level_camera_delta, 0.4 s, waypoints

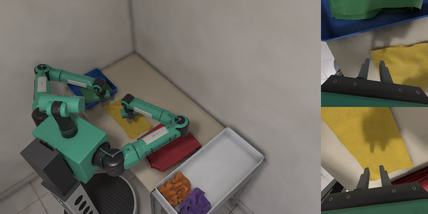R -200 1459 1020, 0 100 1, 96 0 29, 26. L -405 1486 1177, 1 100 -1, 96 0 29, 26. Base. Camera 1543, 0 79 61, 100 0 0

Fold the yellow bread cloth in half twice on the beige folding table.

R488536434499454500500 L502519498500454500500 B500500500
